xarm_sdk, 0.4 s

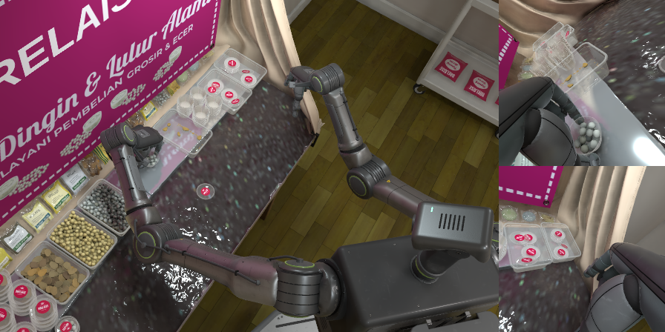R 787 41 963, -1 9 -100, 100 -5 -2, 80, tips 18 -13 147, 18 119 149, 7 52 88, -12 47 80, -26 46 71. L 712 514 796, -1 0 -100, -64 76 0, 31, tips 18 -21 148, 17 -88 149, 8 -52 84, -12 -48 75, -26 -47 67. Camera -241 645 2327, 48 -25 -84, -22 -96 16
right.set_servo_cartesian([786.8, 40.9, 963.2, -179.1, -4.9, 87.2])
right.set_gripper_position(598)
right.move_thumb(18.0, -12.9, 146.9)
right.move_index(17.9, 118.9, 149.3)
right.move_middle(7.5, 51.6, 88.3)
right.move_ring(-12.0, 47.3, 79.8)
right.move_little(-25.6, 46.0, 71.4)
left.set_servo_cartesian([712.2, 513.6, 795.7, 179.9, -0.4, -139.9])
left.set_gripper_position(229)
left.move_thumb(17.9, -21.4, 147.5)
left.move_index(17.4, -88.2, 148.8)
left.move_middle(7.7, -51.6, 83.7)
left.move_ring(-11.8, -48.0, 74.8)
left.move_little(-25.5, -47.2, 67.2)

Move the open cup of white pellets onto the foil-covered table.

right.set_servo_cartesian([780.2, 54.9, 947.1, -177.8, -9.1, 90.3])
right.set_gripper_position(526)
right.move_thumb(18.0, -4.4, 147.9)
right.move_index(18.0, 115.4, 149.3)
right.move_middle(7.7, 51.5, 88.0)
right.move_ring(-12.0, 47.8, 79.3)
right.move_little(-25.4, 46.5, 72.2)
left.set_servo_cartesian([712.2, 511.8, 816.9, 179.9, -0.4, -139.9])
left.set_gripper_position(118)
left.move_thumb(17.9, -23.8, 148.1)
left.move_index(17.6, -85.5, 148.5)
left.move_middle(7.6, -51.6, 83.6)
left.move_ring(-11.9, -48.1, 74.6)
left.move_little(-25.2, -47.2, 67.1)
